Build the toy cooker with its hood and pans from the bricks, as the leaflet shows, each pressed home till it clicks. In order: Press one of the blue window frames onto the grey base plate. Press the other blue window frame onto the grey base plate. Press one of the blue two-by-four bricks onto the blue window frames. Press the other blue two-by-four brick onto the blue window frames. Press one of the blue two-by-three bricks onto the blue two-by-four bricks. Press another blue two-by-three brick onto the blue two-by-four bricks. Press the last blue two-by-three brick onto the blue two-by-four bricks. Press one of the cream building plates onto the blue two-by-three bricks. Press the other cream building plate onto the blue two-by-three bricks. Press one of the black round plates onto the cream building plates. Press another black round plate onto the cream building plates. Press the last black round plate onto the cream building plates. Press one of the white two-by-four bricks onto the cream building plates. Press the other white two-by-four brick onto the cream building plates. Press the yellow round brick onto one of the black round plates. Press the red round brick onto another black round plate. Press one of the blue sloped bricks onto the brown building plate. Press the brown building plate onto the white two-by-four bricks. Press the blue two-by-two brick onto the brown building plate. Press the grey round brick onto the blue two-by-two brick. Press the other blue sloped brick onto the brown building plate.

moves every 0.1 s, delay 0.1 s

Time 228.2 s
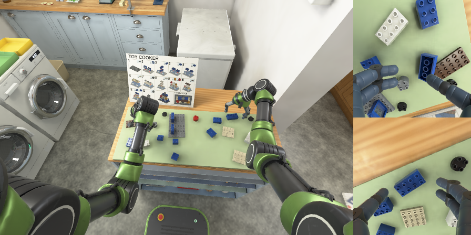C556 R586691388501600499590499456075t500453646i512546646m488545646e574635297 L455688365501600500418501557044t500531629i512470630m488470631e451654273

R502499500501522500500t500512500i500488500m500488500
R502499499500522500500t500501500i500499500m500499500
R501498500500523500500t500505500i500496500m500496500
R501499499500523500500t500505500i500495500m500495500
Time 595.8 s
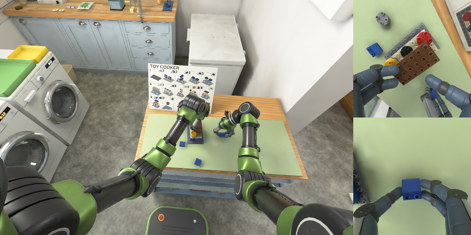C556 R567708362500600500600500500028t500477645i512521647m488521647e564649277 L530688370500600500570500571041t500530629i512471630m488472630e470646286

hold
hold
R498495499 L499498495500503500500
R497490500 L499496490501507500500
R494481501 L499494482501513500500
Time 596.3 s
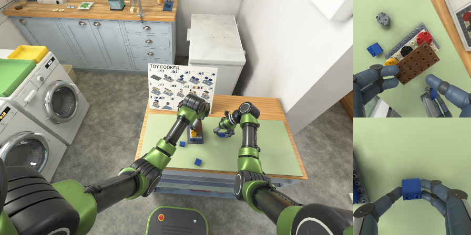C556 R567707362500600500600500500028t500477645i512521647m488521647e564649277 L530688369500600500571500570042t500530629i512471630m488471631e470647285

R492475503 L499493476500517500500
R490471504 L499494472500520500500
R488471504 L499495472500521500500
R486472505 L499497471500521500500
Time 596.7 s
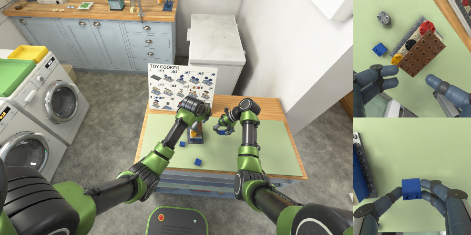C556 R564699363500600500600500500028t500477645i512521647m488521647e564648279 L530686362500600501584500555042t500530629i512471630m488471631e467649281

R484474506 L499498471499521500500
R482474508 L498501471499521500500
R481475508 L498502471499521500500
R480476509501501499500 L498504471500521500500
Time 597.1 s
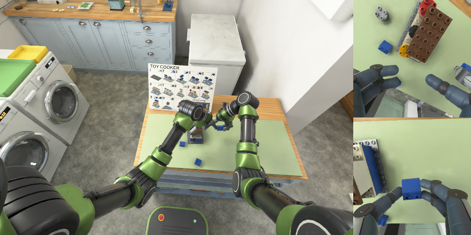C556 R560692365500600500600500500028t500477645i512521647m488521647e563648281 L530685353500600501593500536042t500530629i512471630m488471631e466651278

R479480509 L499505472500521500500
R476486511 L499508471500521500500
R474491512 L499509471500521500500
R472496513 L498511472499521500500
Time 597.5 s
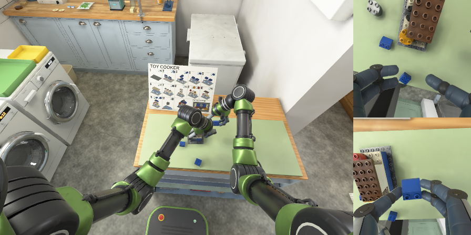C556 R552685369501600501600499499028t500477645i512521647m488521647e560645285 L530688343500600501600500509042t500530629i512471630m488471631e463653272

R471500513 L498513472499521500500
R471501513 L499517472499522500500
R470500513501501500500 L500522471500521500500
R472502512 L500529470500521500500
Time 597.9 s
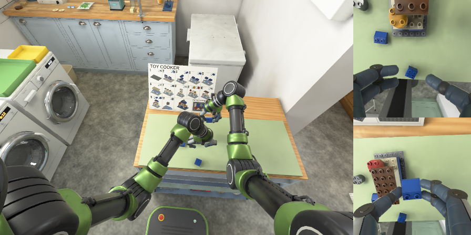C556 R544685373501600500600499499028t500477645i512521647m488521647e557644288 L530692335500600501599500487042t500530629i512471630m488471631e461654269

R473504512 L500535470500520500500
R477506510 L499534475500517500500
R482507507 L499529481500513500500
R489505504 L499518489500508500500
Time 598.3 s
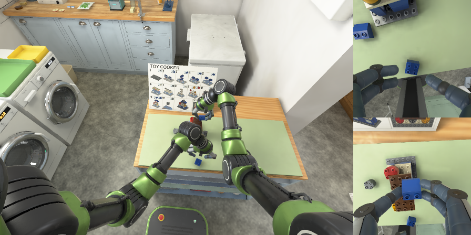C556 R534686378501600501600499498028t500477645i512521647m488521647e554641292 L530704325500600501593501462042t500530629i512471630m488471631e458655264

hold
hold
R499499499
hold
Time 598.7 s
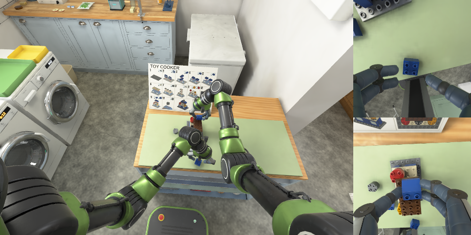C556 R532687379501600501600499498028t500477645i512521647m488521647e553641292 L530707323500600501591501458042t500530629i512471630m488471631e458655264

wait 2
R500500498501500499500
R501502496502499499500
R500503496
R500504497
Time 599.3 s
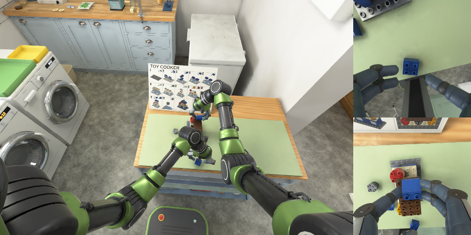C556 R532688379502600502600498499028t500477645i512521647m488521647e553642291 L530707323500600501591501458042t500530629i512471630m488471631e458655264

R500503498
hold
hold
hold
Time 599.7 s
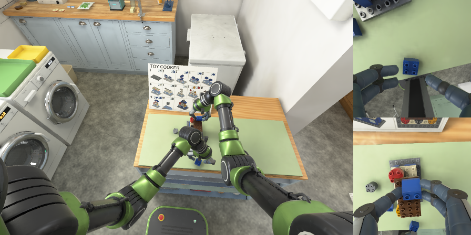C556 R532689378502600503600498499028t500477645i512521647m488521647e553642290 L530707323500600501591501458042t500530629i512471630m488471631e458655264

hold
R499500498
R499500498499500499500
hold
R499500499
R499500499500500500500
hold
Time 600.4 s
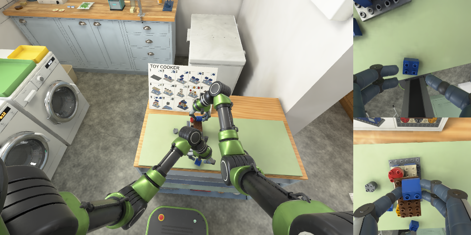C556 R532689378503600502600497499027t500477645i512521647m488522647e553642291 L530707323500600501591501458042t500530629i512471630m488471631e458655264

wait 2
R499501500
hold
R499502500
R499503499
hold
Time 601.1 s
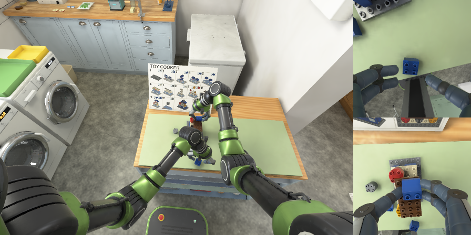C556 R532689379502600502600498499027t500477645i512522647m488522647e553642291 L530707323500600501591501458042t500530629i512471630m488471631e458656264

R500503499
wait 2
R500503499500500501500
R500503499500500502500
R501502499500500503500
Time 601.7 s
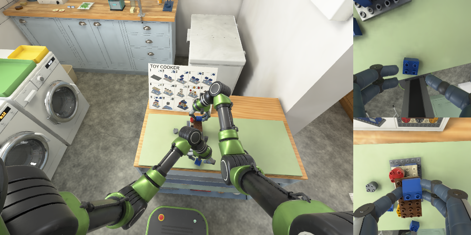C556 R532689379501600502600499499027t500478644i512522647m488522647e553642291 L530707323500600501591501458042t500530629i512471630m488471631e458656264

R501502499500500504500
hold
hold
hold
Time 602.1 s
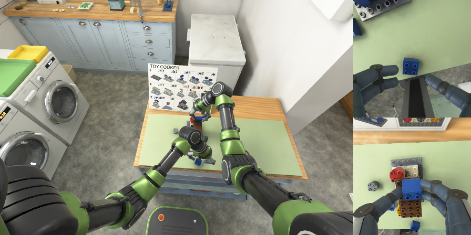C556 R532690379497600502600503499027t500478645i512522647m488522647e554642291 L530707323500600501591501458042t500530629i512471630m488471631e458655264

hold
Rt500503499i500497499m500497499
Rt500501500i500500501m500500501
Rt500499500i500502500m500502500
Rt500497500i500503500m500503500
Rt500496500i500503499m500503499
hold
Rt500496501i500502500m500502500
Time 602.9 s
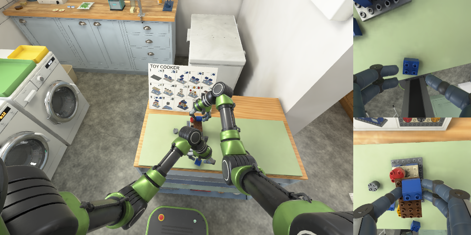C556 R532690378497600502600503499033t500475644i512525647m488525647e554642291 L530707323500600501591501458042t500530629i512471630m488471631e458655264

hold
hold
Rt500496501
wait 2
R499497499t500496501
R499493498
R499488499500502499500i500501500m500501500
